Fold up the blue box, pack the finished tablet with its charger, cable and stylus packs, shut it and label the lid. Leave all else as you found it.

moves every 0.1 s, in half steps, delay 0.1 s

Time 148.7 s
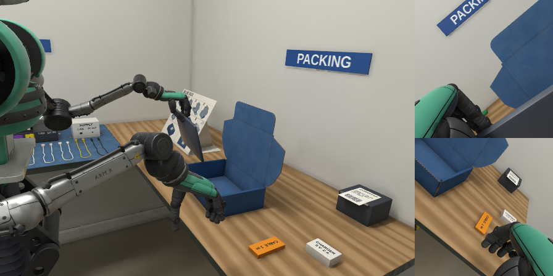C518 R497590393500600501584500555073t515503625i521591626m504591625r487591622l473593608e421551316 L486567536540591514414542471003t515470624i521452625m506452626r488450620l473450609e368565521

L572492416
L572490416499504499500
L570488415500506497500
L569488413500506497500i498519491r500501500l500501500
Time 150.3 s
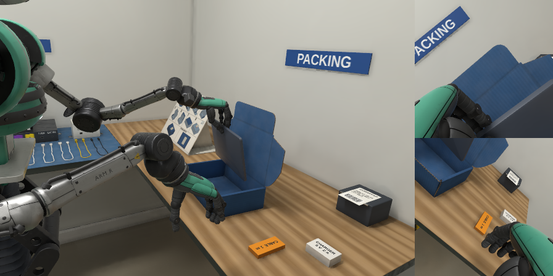C518 R497590393500600501584500555073t515503625i521591626m504591625r487591622l473593608e421551316 L522567496541591511412542477003t517469624i522450626m504451625r488451620l473451609e402559505

L538580515e518490490
L528564511e515496484
L518552507499498499500e511500483
L501538499t500465485i496520491m501511494l501501499
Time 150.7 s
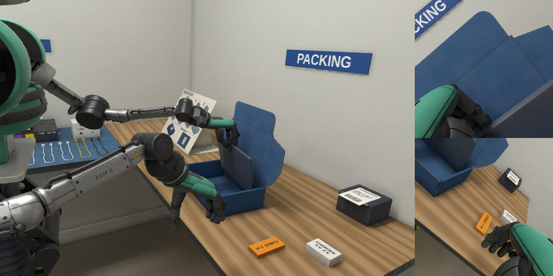C518 R498590393500600501584500555073t515503625i521591626m504591625r487591622l473593608e421551316 L530584499540591513413542474003t517469624i522450626m504451625r488451620l472451609e405557504

L484532490500496497500r500500501
L466530483501494493500
L453532479506492489500r500501500
L446540475507490487500t500465484i497518491r500503499l500499500
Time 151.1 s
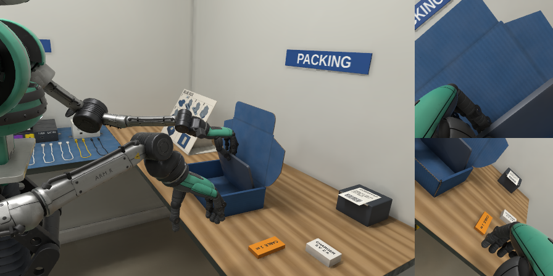C518 R497590393500600501584500555073t515503625i521591626m504591625r487591622l473593608e421551316 L528591498542589514415545471003t516469625i522451625m507452626r488451621l473452609e403561502

L448548476506490486500
L452554478507490484500
L456558479507490484500i498516493
L460560480507494487500e460528478
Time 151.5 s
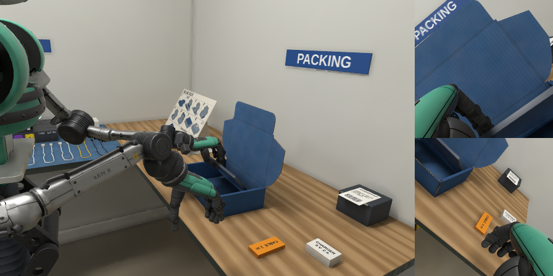C518 R497590392500600501584500555073t515503625i521591626m504591625r487591622l473593608e421551316 L517598493551583521423555468003t515471625i521453624m507453625r488453620l473451609e391570498

L463562486506496491500e467518485
L476548493503498497500
L490530499
hold
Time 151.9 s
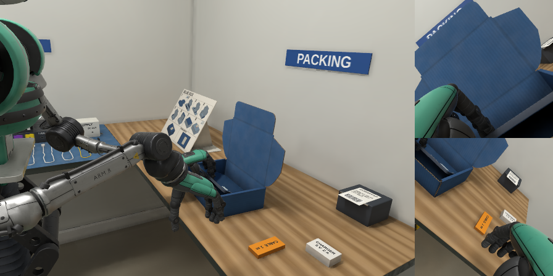C518 R497590392500600501584500555073t515503625i521591626m504591625r487591622l473593608e421551316 L511607490558577526430564469006t514473625i520453624m507451625r488453620l473451609e384575494

Lt503461483i499514493m498512493
L500516503t503466487i499512495r500500501
L503512508496500510500t501485497i500505498m499505498r501500500
L507508510494500514500t499500500i498501500m503501500r500501500
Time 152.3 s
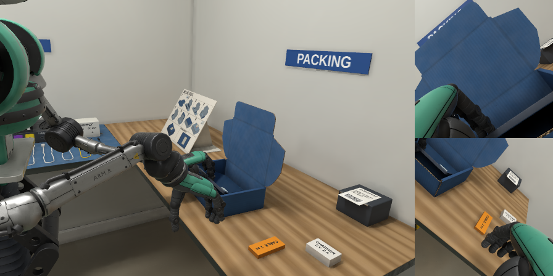C518 R497590392500600501584500555073t515503625i521591626m504591625r487591622l473593608e421551316 L510608490559576526430565469006t514473625i522453625m504451625r488453621l473451609e384575494

L511506511494500517500t499499500i496500500m503499500r500500499l500499500
L514506508494498517500t499497499m502500500l500501500
L513508507492498517500t500495499i499500500m501499500r500499500l500499500
L511508506490500518500t500496499i500497500m501496500r500496500l500497500
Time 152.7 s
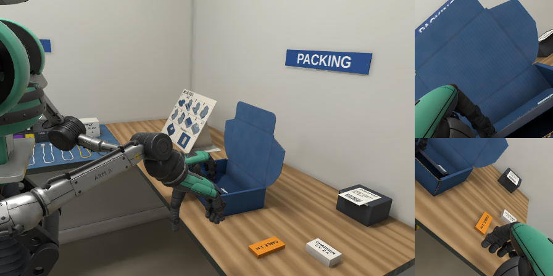C518 R497590393500600501584500555073t515503625i521591626m504591625r487591622l473593608e421551316 L512609491552582524425557467013t514479626i520453625m507451625r488453620l473451609e386574494

L510512504492500520500t500498499i500487500m501492499r500492500l499490501
L510516504492500520500t501490498i500484499m500489500r500491501l499491500
L510518504492500520500t501493498i500481498m499490500r500491501l500491500
L511514506493500518500t501491498i501489500m498495500r500492501l500493500
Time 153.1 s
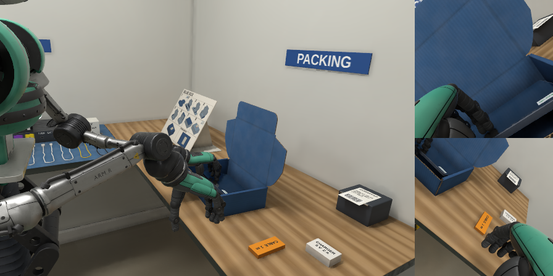C518 R497590393500600501584500555073t515503625i521591626m504591625r487591622l473593608e421551316 L513612492541589519419545463022t514480625i520444624m508442625r488446620l473443609e391571495

L513514504493500518500t501499499i501492502m498494500r500490501l500491501
L511516506490500518500t501499499m498493500r500490501l500490500
L509522506492500517500t501505499i500493501m498487500r500489500l500489500
L507524504493500516500t501500499i500497500m497492500r500494500l500494500
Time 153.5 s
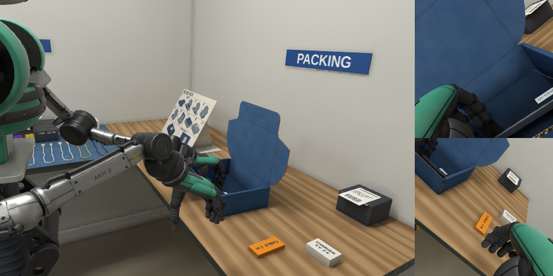C518 R497590393500600501584500555073t515503625i521591626m504591625r487591622l473593608e421551316 L515616492530595514414532461035t515481624i521431625m505432625r488434622l473432609e397568494

L506524503493500516500t500504500i500493500m497489500r500492500l500492500
L501524501493500516500t500508500i500489500m499491500r500489500l500490500
L494522500493500516500t500513499i500482499m501487500r500486500l500485499
L489518497493500518500t501517499i500478498m502487500r500484500l499484497
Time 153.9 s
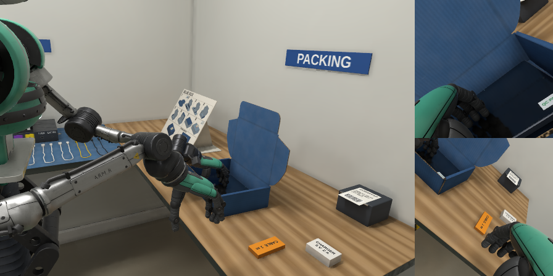C518 R497590393500600501584500555073t515503625i521591626m504591625r487591622l473593608e421551316 L516620493520598509411522460057t515492624i521421626m502418625r488423622l473421609e401565493

L489514497496500513500t501518498i500483499m501486500r500484500l499485496
L494504497t501517497i500493501m500489500r500487500l499489496
Li500498501r500491500
Lm500497500l500498499
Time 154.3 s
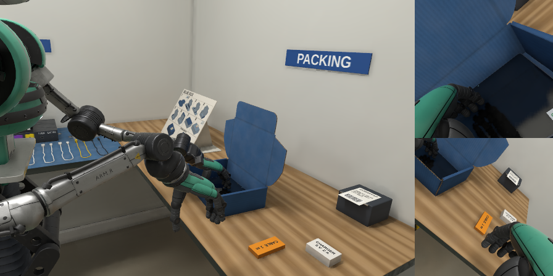C518 R498590393500600501584500555073t515503625i521591626m504591625r487591622l473593608e421551316 L515623492511599505409512460095t516511623i521399625m504402625r488402622l472401605e403564492

Lt500503499
L500492500t500502499
L500454500499500501500t501502499
L501412501497500506500t502501499
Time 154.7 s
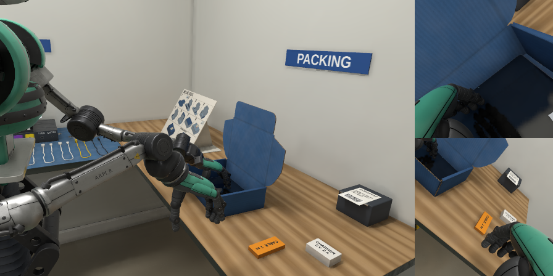C518 R497590393500600501584500555073t515503625i521591626m504591625r487591622l473593608e421551316 L515622492512599506409513460096t516513622i521399625m504399625r488398622l472399604e403564493

L503390503496500507500t500499501e514480525
L503392506497500508500t500496502
L479406510499500507500t499494503e500486537
L451418516497500506500t498494502e473502547
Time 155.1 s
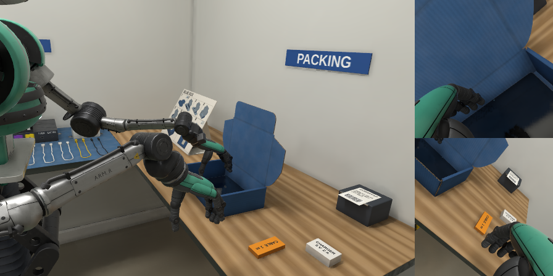C518 R497590393500600501584500555073t515503625i521591626m504591625r487591622l473593608e421551316 L515603493508600504409508459096t517513622i521399625m504399625r488398622l472399604e405561497

L421438520e449516551
L408452524499498501500t499501500i500497500m500497500r500498500l500498499
L404466534500494503500t500504499i500495499m500495500r500495500l500496498
L408476547501488504500t500504499
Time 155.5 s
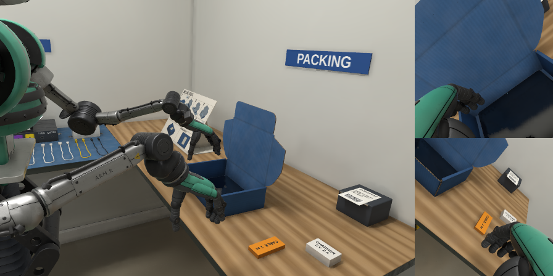C518 R497590393500600501584500555073t515503625i521591626m504591625r487591622l473593608e421551316 L501589496506600503409507459095t515508624i521398625m504398625r488398622l472399604e396563507

L413482557501482504500
L414484564501478504500
L415486568501478504500
L415486568501478504500
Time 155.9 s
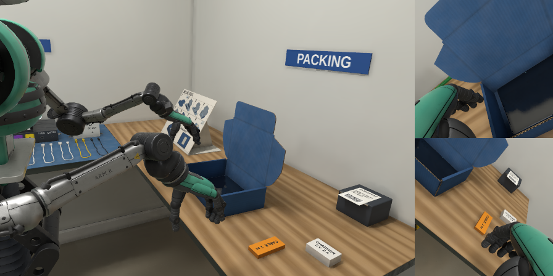C518 R497590393500600501584500555073t515503625i521591626m504591625r487591622l473593608e421551316 L482584507504600504414506449096t515512623i521394624m504394625r488393622l472396603e382566514

L415488568501478504500
L415488568501478504500
L415490571503476503500e429486531
L417490570503476503500e429480531
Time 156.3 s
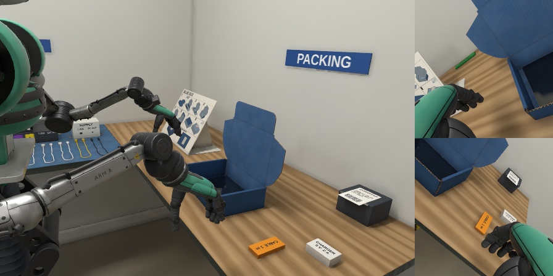C518 R497590393500600501584500555073t515503625i521591626m504591625r487591622l473593608e421551316 L465581521502600506423505436096t515512623i521394624m504394625r488393622l472396602e367566520

L418490568503478506500e431480524
L418488568501478504500
L417488567503478503500
L415488565503478503500
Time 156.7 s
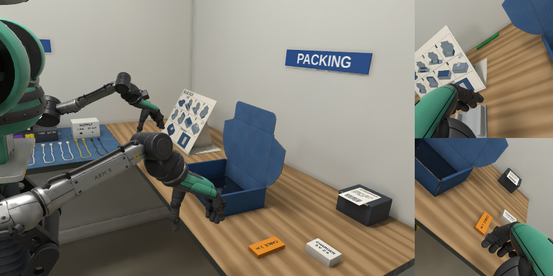C518 R497590393500600501584500555073t515503625i521591626m504591625r487591622l473593608e421551316 L448579535499600507434505425096t515512623i521394624m504394625r488393622l472396602e353562525

L415486565503478506500
L414486567501476504500
L415486568503476503500
L415486568503478503500
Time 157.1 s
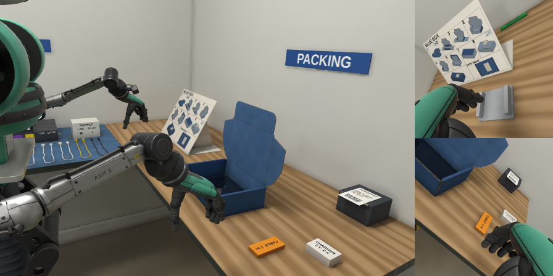C518 R497590393500600501584500555073t515503625i521591626m504591625r487591622l473593608e421551316 L430576549496600508447505415096t515512623i521394624m504394625r488393622l472396602e338558526

L415488568503478503500
L420490564501478504500
L448494541501486504500
L480498517503494503500
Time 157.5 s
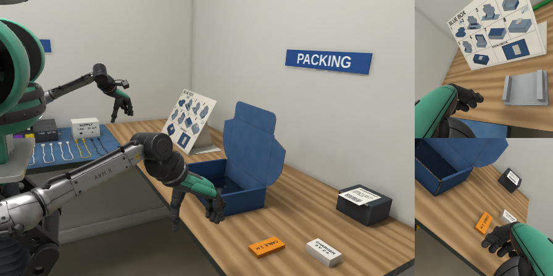C518 R497590393500600501584500555073t515503625i521591626m504591625r487591622l473593608e421551316 L413574562494599508461505408096t515512623i521394624m504394625r488393622l472396602e327557521

hold
hold
B500501499
B504504493
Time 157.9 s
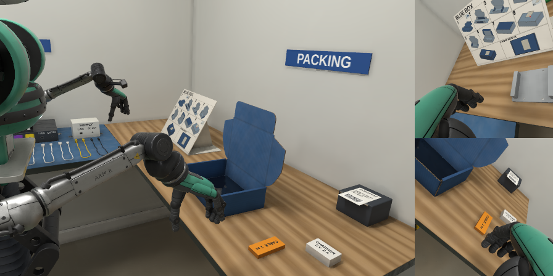C518 R497590393500600501584500555073t515503625i521591626m504591625r487591622l473593608e421551316 L411574564492599509463506407096t515512623i521394624m504394625r488393622l472396602e326557521

B510512481
B517520466
B524528453
B531534442
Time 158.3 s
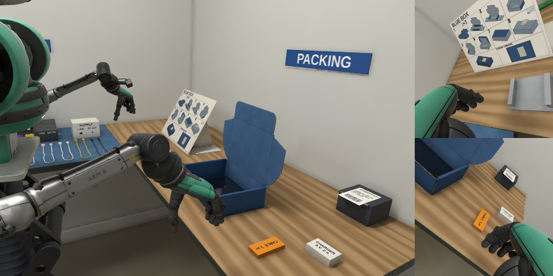C518 R497590391500600501586499550073t515503625i521591626m504591625r487591622l473593608e417551319 L419573567493599511458507409096t515512623i521394624m504394625r488393622l472396602e333557529

B535540433
B538543426
B540544423
B541544423
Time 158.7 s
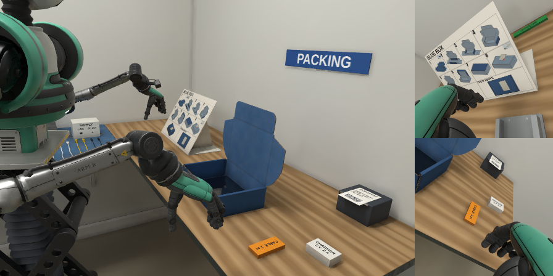C518 R497590390500600501594500533073t515503625i521591626m504591625r487591622l473593608e405551333 L453574577495599511442506419096t515512623i521394624m504394625r488393622l472396602e361557555

B540543425
B537540431
B531536440
L497496497500500500500 B525530451
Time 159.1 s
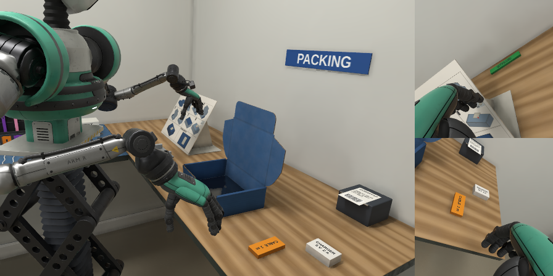C518 R496590387500600501599500512073t515503625i521591626m504591625r487591622l473593608e394551351 L494574580497599512426506433096t515512623i521394624m504394625r488393622l472396602e399557577

B519522463
B512513477
L496496493
hold
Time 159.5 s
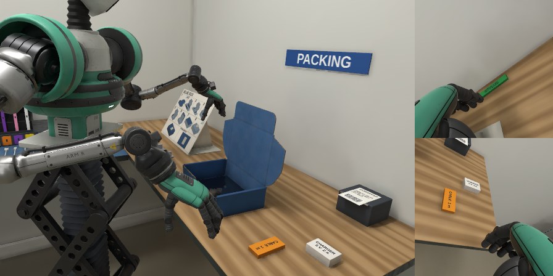C518 R496590386500600501600500501073t515503625i521591626m504591625r487591622l473593608e390551362 L515574578498599512419505442096t515512623i521394624m504394625r488393622l472396602e420557585

hold
hold
hold
hold
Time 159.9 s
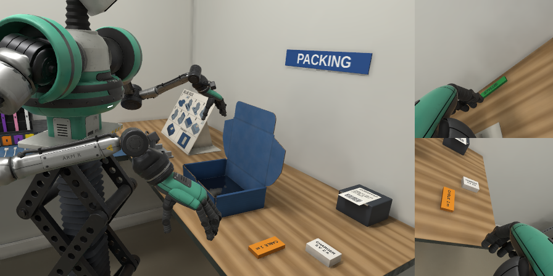C518 R495590385500600501600500501073t515503625i521591626m504591625r487591622l473593608e390551362 L515573577499599512419506442096t515512623i521394624m504394625r488393622l472396602e421557585

hold
hold
L527514521500502500500
L557532545501504501500
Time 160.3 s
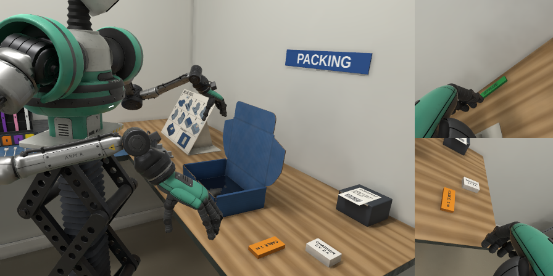C518 R495590386500600501600500501073t515503625i521591626m504591625r487591622l473593608e390551362 L515574577498599512419506442096t515512623i521394624m504394625r488393622l472396602e421557586

L574544559500506503500
L577546559499506501500
L575544558500506500500
L570544555501506499500
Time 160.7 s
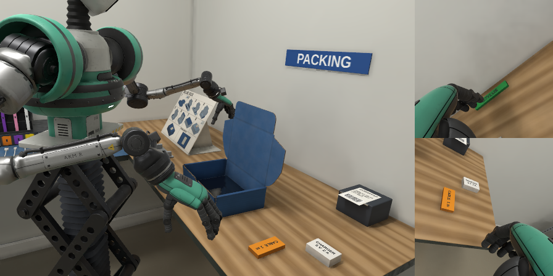C518 R495590386500600501600500501073t515503625i521591626m504591625r487591622l473593608e390551362 L528582588497599512417504445096t515512623i521394624m504394625r488393622l472396602e428555587

L565546553501506499500
L561552552
L553556549501502499500
L544560546501502499500
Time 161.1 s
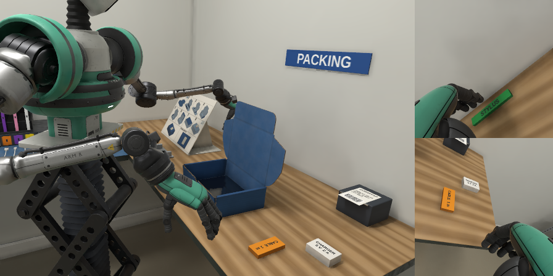C518 R495590385500600501600500501073t515503625i521591626m504591625r487591622l473593608e390551362 L542592599496599512415503448096t515512623i521394624m504394625r488393622l472396602e438554586

L538562547
L538562547
L538562544
L534558539
